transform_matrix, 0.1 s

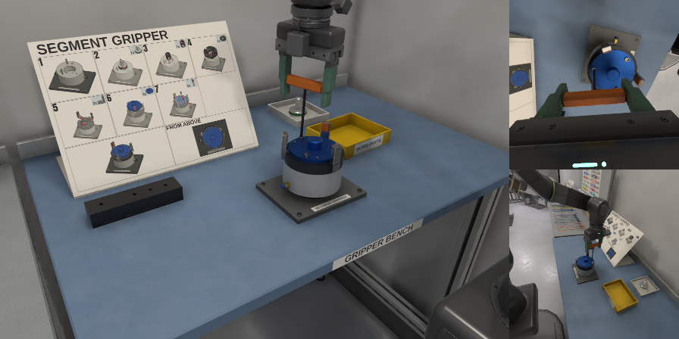R 513 106 194, 1 0 -100, -96 -28 -1, 79. Base. Camera -38 579 459, 72 -48 -51, -55 -84 1
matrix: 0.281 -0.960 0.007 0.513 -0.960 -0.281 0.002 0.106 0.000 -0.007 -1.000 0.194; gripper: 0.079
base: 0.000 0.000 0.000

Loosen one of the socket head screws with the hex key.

matrix: 0.451 -0.892 -0.003 0.513 -0.892 -0.451 0.001 0.106 -0.002 0.002 -1.000 0.194; gripper: 0.070
